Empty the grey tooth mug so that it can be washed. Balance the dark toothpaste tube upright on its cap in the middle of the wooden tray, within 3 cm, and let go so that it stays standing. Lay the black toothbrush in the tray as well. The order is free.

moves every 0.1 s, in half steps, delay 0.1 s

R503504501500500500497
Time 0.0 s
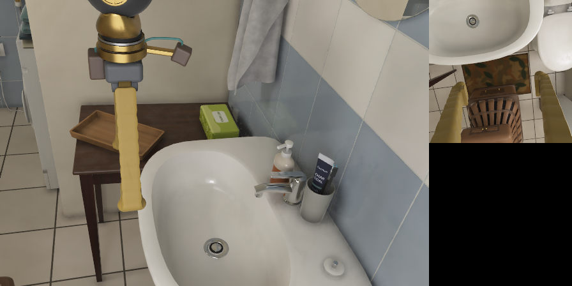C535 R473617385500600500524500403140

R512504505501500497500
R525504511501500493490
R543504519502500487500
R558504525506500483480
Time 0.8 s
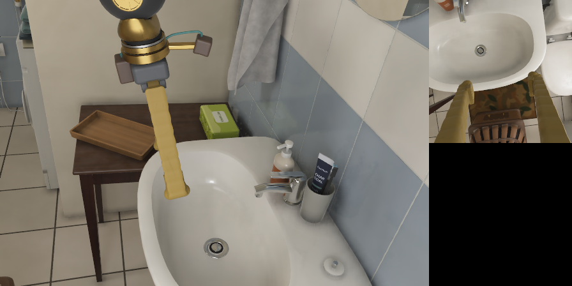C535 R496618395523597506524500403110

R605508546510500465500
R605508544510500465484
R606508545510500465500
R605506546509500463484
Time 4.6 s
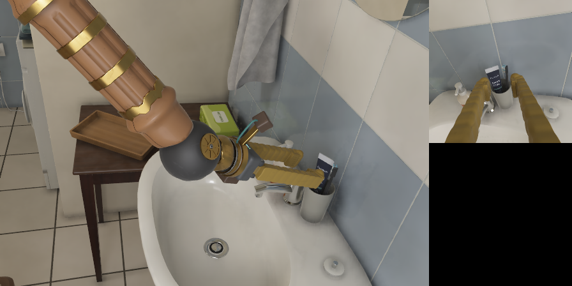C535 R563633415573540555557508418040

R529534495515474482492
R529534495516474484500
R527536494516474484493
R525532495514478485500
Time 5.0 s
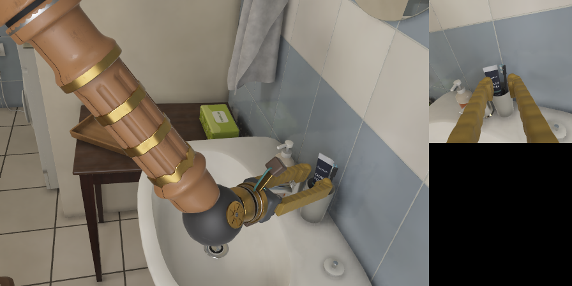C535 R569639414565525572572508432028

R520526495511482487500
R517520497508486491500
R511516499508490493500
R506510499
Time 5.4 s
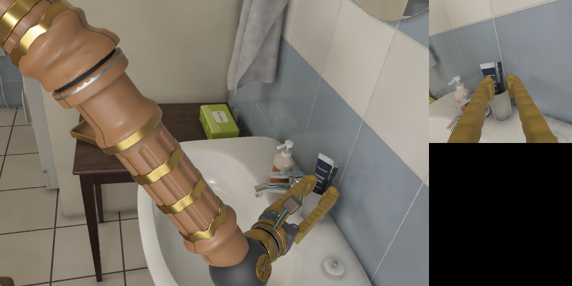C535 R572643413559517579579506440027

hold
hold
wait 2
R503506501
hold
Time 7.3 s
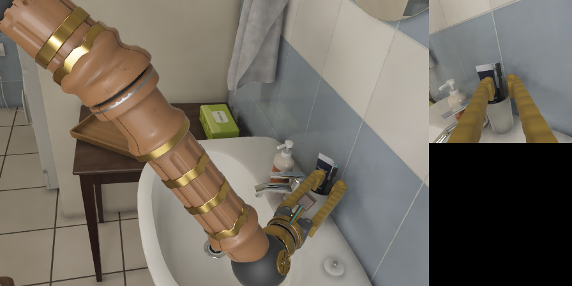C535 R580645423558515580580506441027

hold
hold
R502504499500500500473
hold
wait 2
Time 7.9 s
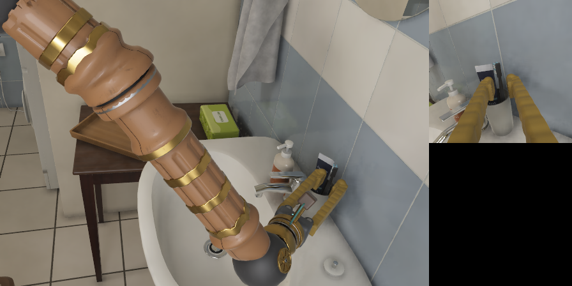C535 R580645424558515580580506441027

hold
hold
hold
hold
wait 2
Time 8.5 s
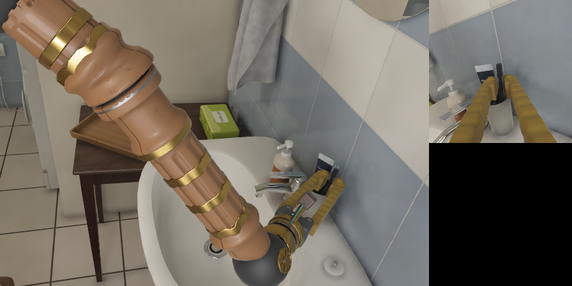C535 R580645424558515580580506441012

hold
hold
hold
hold
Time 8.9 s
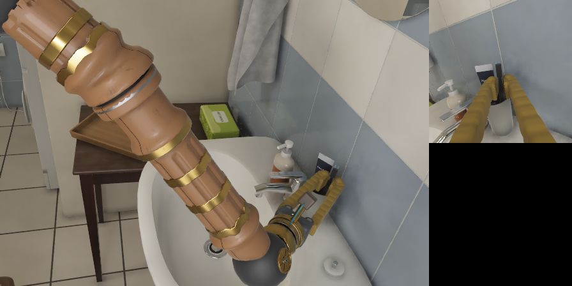C535 R580645424558515580580506441011

R503496501
R502486499
R501476497
R500468496
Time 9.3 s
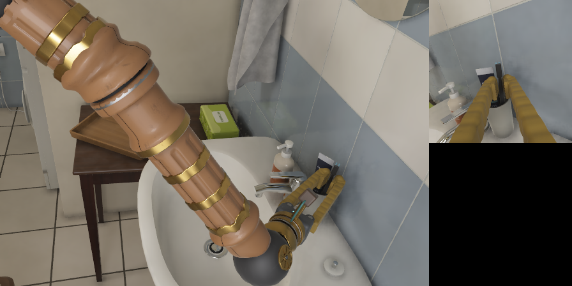C535 R580642424558515580580506441011

R500458496
R500450496
R500446496
R501446495
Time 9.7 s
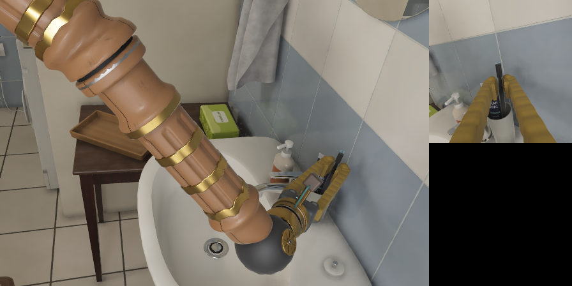C535 R579631422558515580580506441011

R501446495
R501448495
R501456495
R501464495
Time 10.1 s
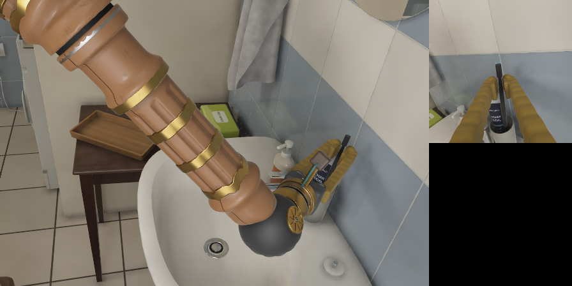C535 R579619421558515580580506441011

R501476497
R500484500
R500492500
hold
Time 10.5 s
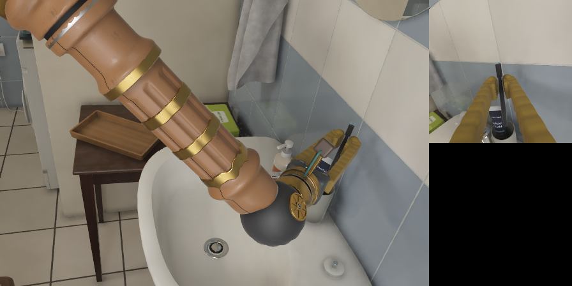C535 R579614421558515580580506441011

hold
hold
R488506500499502503500
R471506498497504506500
R454506496494506513500
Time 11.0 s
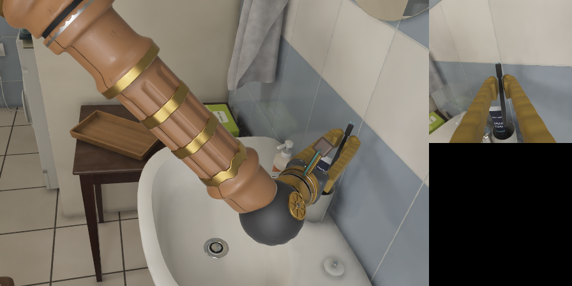C535 R577614420559516579579507440011

R438508496492508518500
R421510499490510522500
R410510503489510525500
R411512509487510526500
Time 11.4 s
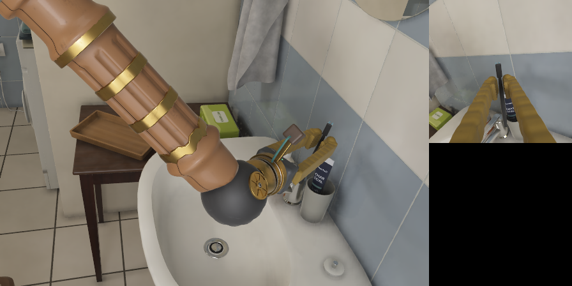C535 R559616420562529573572515433011

R421514515487510526500
R428516523487510526500
R432518530489510525500
R432520539489510525500
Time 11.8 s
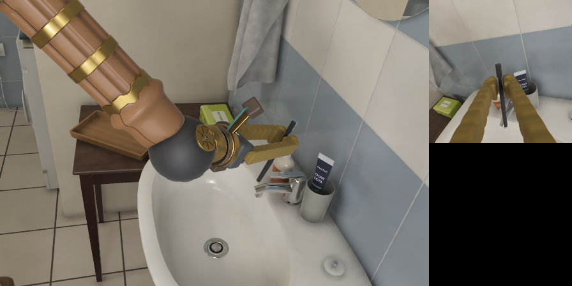C535 R544618424562543566564521426011

R432520546491510524500
R434522554491510524500
R434526558491510524500
R433526564491510524500
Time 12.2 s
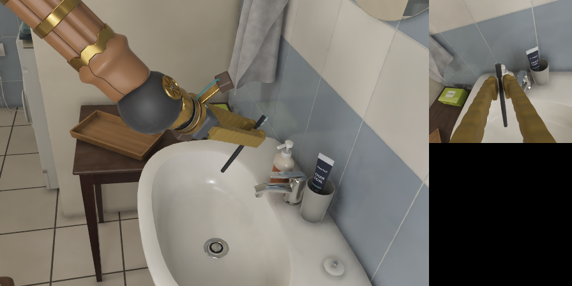C535 R529622434558557558554526420011

R433526568491510524500
R435528572491510524500
R437530575490510522500
R442528572491508521500
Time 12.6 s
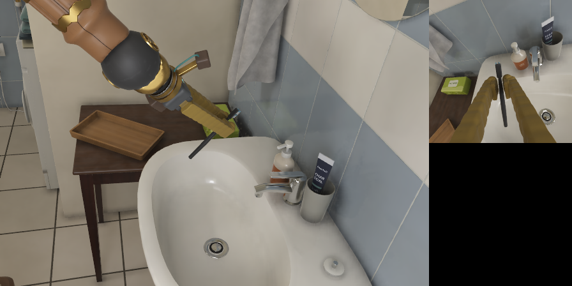C535 R514627449553570548542528414011

R448528566493508520500
R451528564495508519500
R453528563495508519500
R454528565495506519500
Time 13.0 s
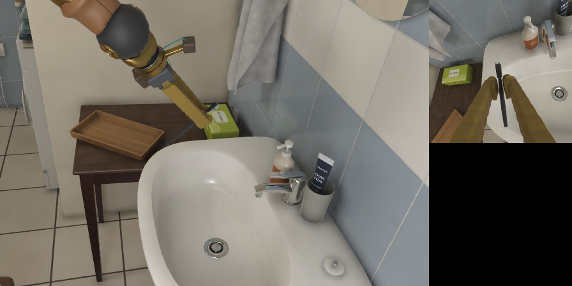C535 R502632464546579540532528409011

R454532565495508519500
R453534568493508520500
R451536572493508520500
R448540575494510522500
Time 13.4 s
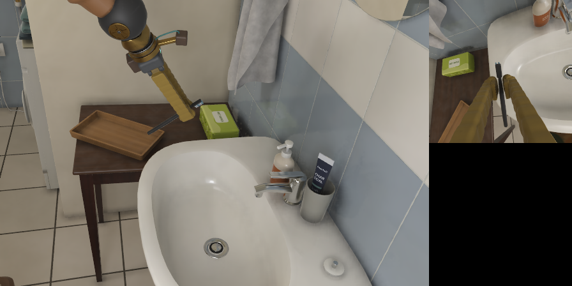C535 R490640481536588532521526406011

R445542577492510523500
R447540576492510523500
R449542573492510523500
R450544570493510525500
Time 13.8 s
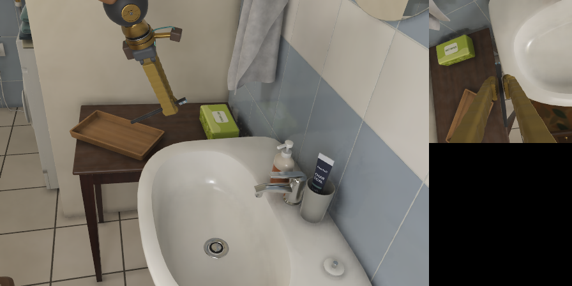C535 R480647496526593525511523403011

R451550564493510525500
R454550561494510522500
R455554558495510519500
R455558555495510519500
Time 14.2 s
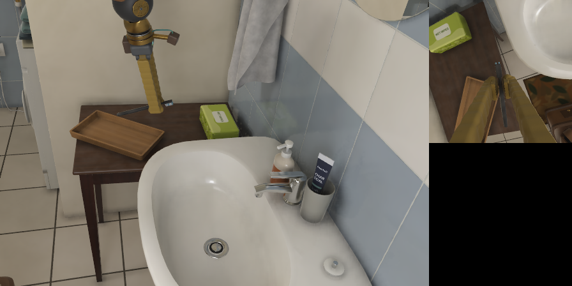C535 R468658511511598516498517401011

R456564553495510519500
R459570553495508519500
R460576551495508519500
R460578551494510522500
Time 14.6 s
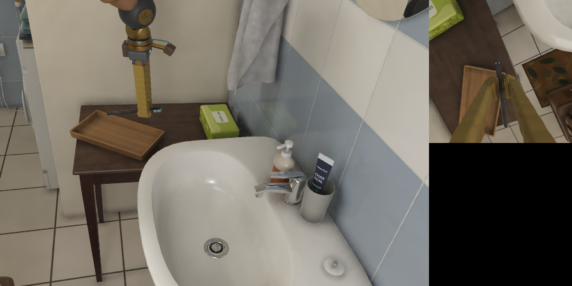C535 R459671521500599511490511401011

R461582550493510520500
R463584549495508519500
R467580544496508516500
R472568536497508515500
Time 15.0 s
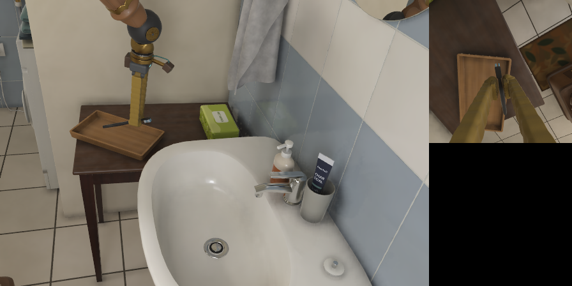C535 R451688532486599506482504402010

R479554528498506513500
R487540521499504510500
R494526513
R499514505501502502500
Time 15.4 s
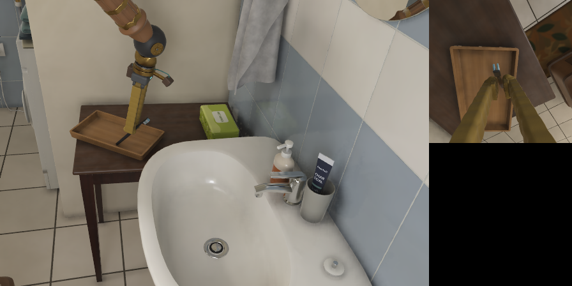C535 R446698537479598504478499402010

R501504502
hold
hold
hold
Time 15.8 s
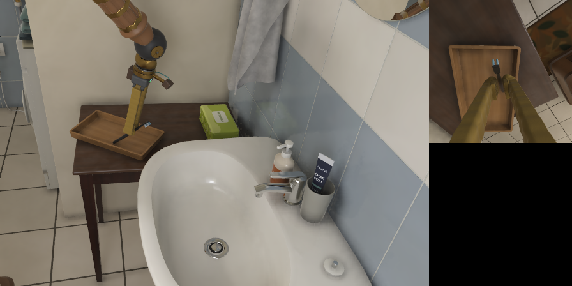C535 R446699538478598505478500403010

R494504501499500503500
R486504503500500504500
R480504505502502508500
R473506506503504510500
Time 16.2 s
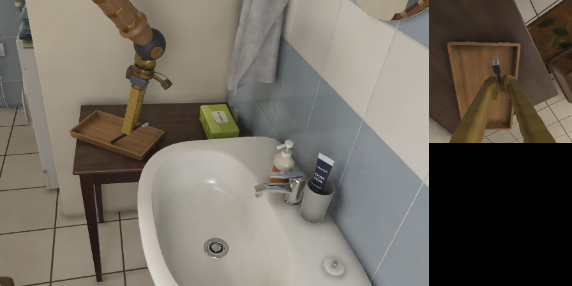C535 R442699538475597506477500403010

R467508507503504514500
R466510510503502517500
R472514511504502519500
R475518509505502520500
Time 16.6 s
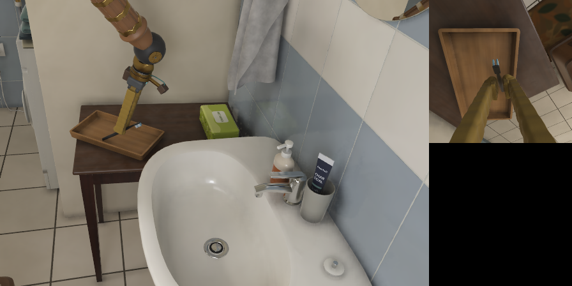C535 R436700540466594508475499403010

R478522510506502522500
R483524510506500522500
R489526509507500524500
R494526506508500523500
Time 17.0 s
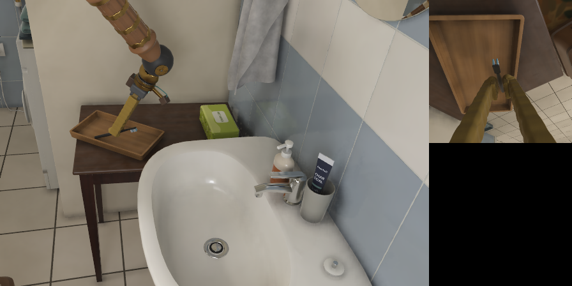C535 R432705542451587512475499403010

R497526502507500521500
R498522501506500522500
R502522499506500522500
R506522499506502522500
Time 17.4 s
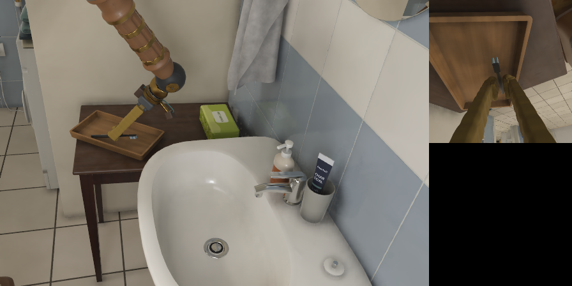C535 R431709542438577516475500403010

R506520499505502520500
R506516499504500516500
R509512500504500511500
R506512499502500508500
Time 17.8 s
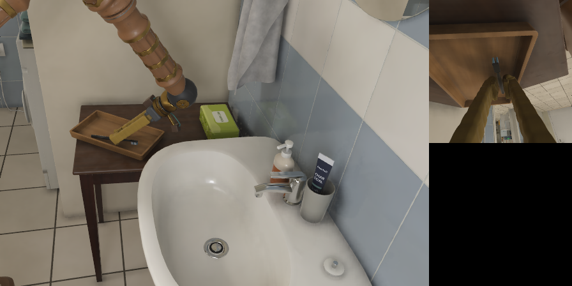C535 R433712542429568519474500403010

R502508499500500504500
hold
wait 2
R503504501
R504506502
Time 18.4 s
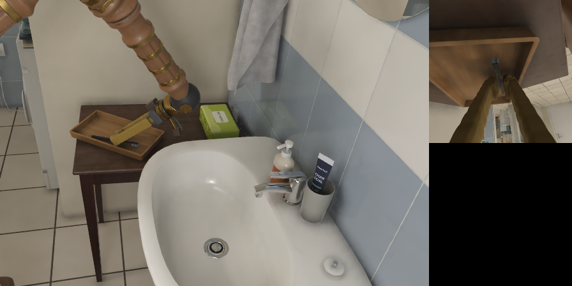C535 R433712542429567519474500403010

R502508503
R502508503
R502508503
hold
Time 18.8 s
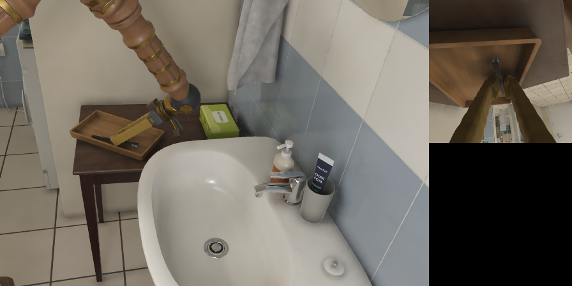C535 R433713543428567519475500403010

R502506503
R504508502
hold
R501508502
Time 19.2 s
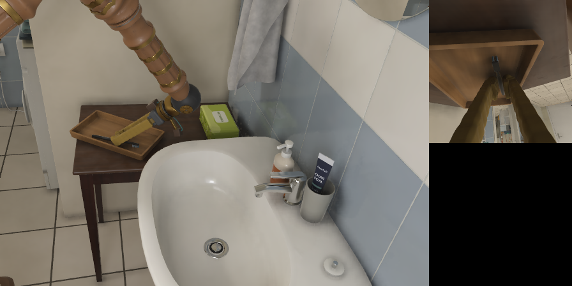C535 R433714543428567519474500403010

R502504499
R500504500
R501504502
hold
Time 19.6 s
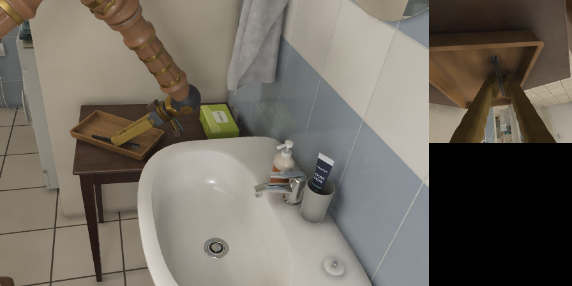C535 R433714543428567519474500403010

hold
hold
R500504500500500500515
R500504500500500500512
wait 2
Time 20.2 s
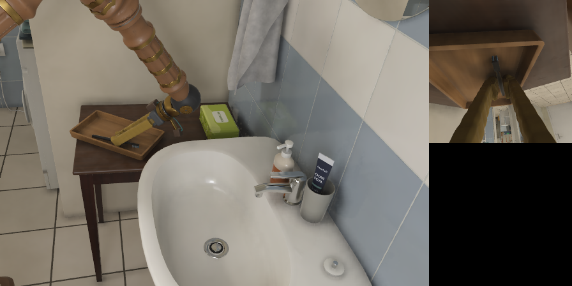C535 R433714543429567519474500403012

hold
hold
R503502501
R503494501
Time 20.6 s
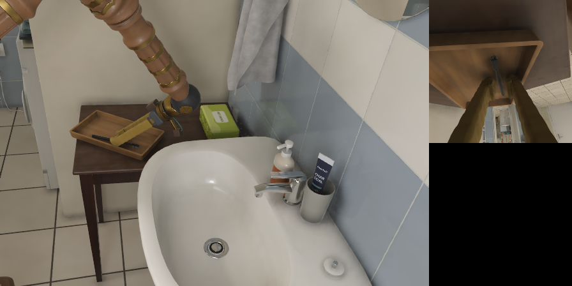C535 R433714543429567519474500403023

R501484502
R500472500
R500462500
R503456501
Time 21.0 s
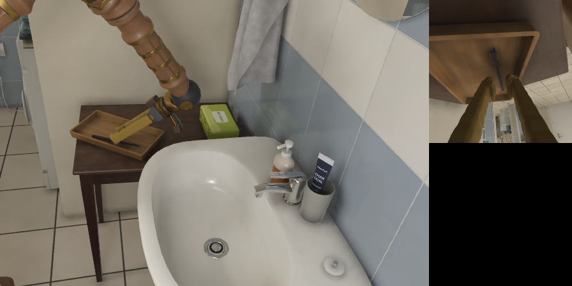C535 R433706543429568519474500403023

R503458501
R502468499
R502478499
R503490501
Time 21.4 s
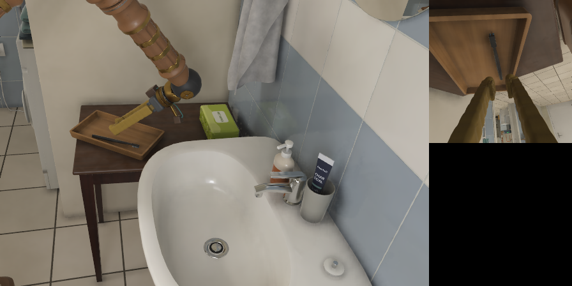C535 R433700543429568519474500403023

hold
hold
hold
R507490496498500497500
R515474489496502493500
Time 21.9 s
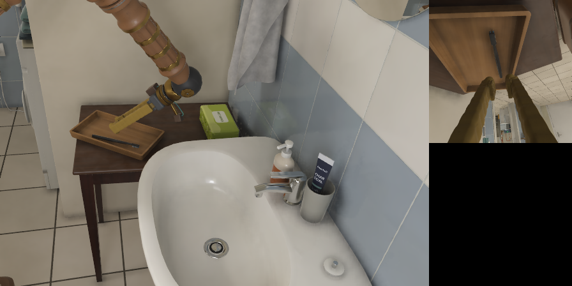C535 R433699543429568519474500403023

R525460483493504488500
R534450478491504484500
R542436474488506479500
R548426468486508476500
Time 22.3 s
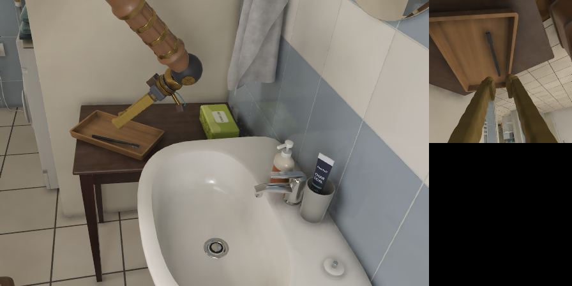C535 R439689539436575517471497404023

R553424463485508474500
R555426459485506474503
R557428458483506475500
R558432460483508475500
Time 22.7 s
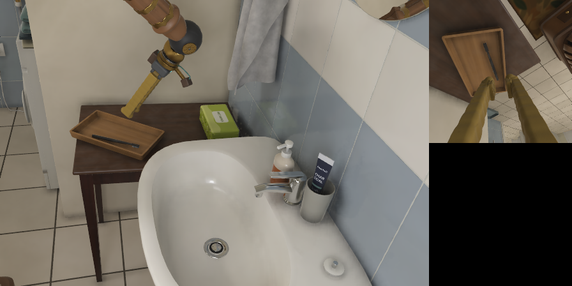C535 R450672530453587512465494407023

R561436458484508472500
R563438457484506472500
R565444456483506475500
R565450456483506475500
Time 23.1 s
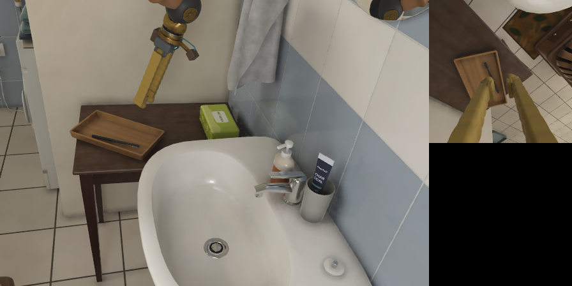C535 R463657521471595504458491410026

R567454455486506476500
R568454454487506477500
R572454452486506480500
R574454451486506480500
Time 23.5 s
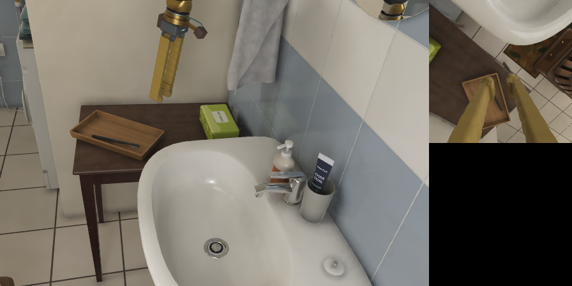C535 R479644509488599495451490414026

R574454449488504479500
R577454445488504479500
R579456444486506480500
R581460445486506480500
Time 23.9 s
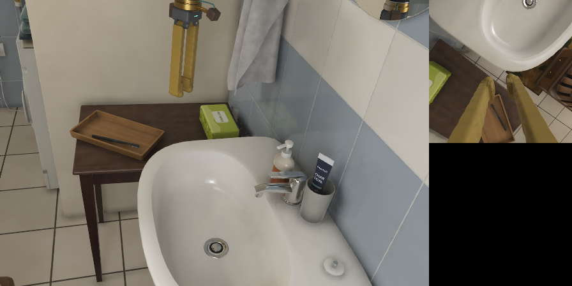C535 R493635499500599489446491416026

R584462445488506479500
R585466443488506479500
R583468444486504480500
R582470442485504478500
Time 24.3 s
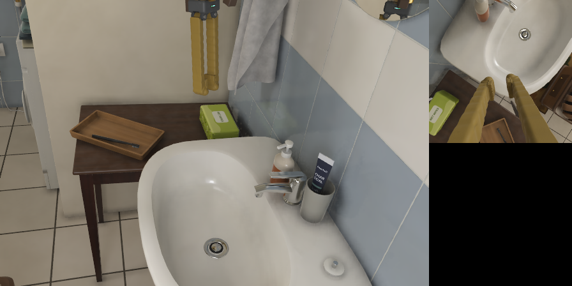C535 R513624485515597479441492420026

R582476442487506477500
R582480442488506479500
R585486443486506480500
R585490443485506478500
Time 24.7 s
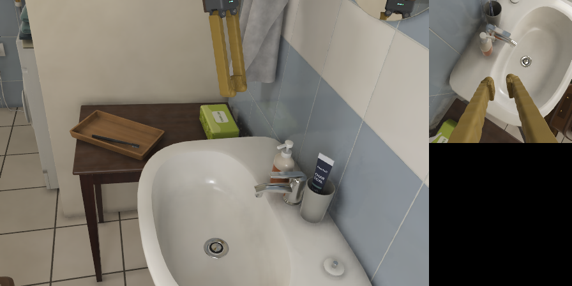C535 R530619471527592471436494423026

R580496443488504479500
R579500444489504481500
R579512444490504483500
R578524442491504484500
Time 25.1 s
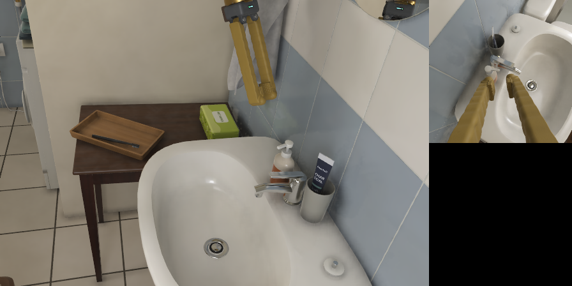C535 R545617460536586464433497426026

R578534442492502486500
R575540441491502489500
R565542449492502491500
R552538459494502490500
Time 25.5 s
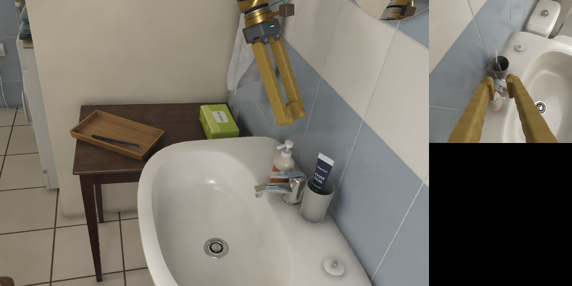C535 R561623447542581458431498428026

R540534470
R528526480497500495500
R516514488
hold
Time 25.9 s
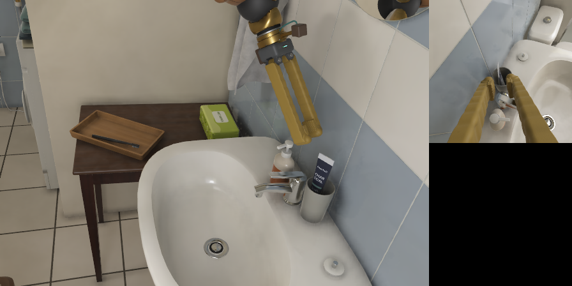C535 R568628441545578456430500428026

R503506501499500498500
hold
hold
R507510496
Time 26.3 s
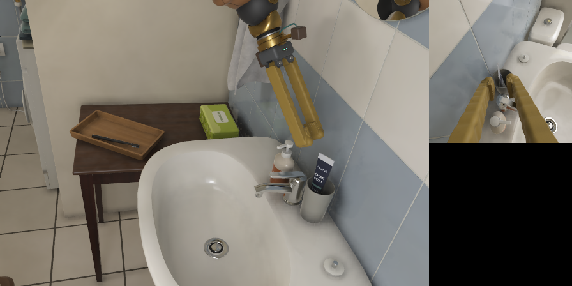C535 R568629441546577456430500428026

R511518491
R516528488
R520532486500502500500
R522534485
